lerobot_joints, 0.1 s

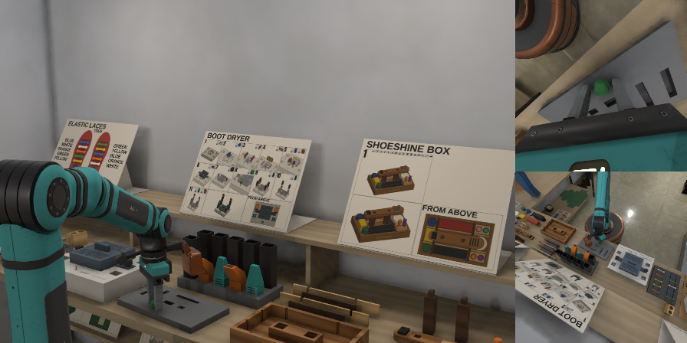R joints -2 -8 124 0 65 47, 537 17 815, 0 0 -100, 71 71 0, 40. Camera -790 -626 1461, 95 25 -19, 26 -97 0
{"j1.pos": -2.1, "j2.pos": -8.2, "j3.pos": 123.6, "j4.pos": -0.2, "j5.pos": 64.5, "j6.pos": 47.3, "grip.pos": 36}

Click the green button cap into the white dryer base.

{"j1.pos": -2.2, "j2.pos": -8.2, "j3.pos": 123.5, "j4.pos": -0.2, "j5.pos": 64.7, "j6.pos": 47.4, "grip.pos": 0}
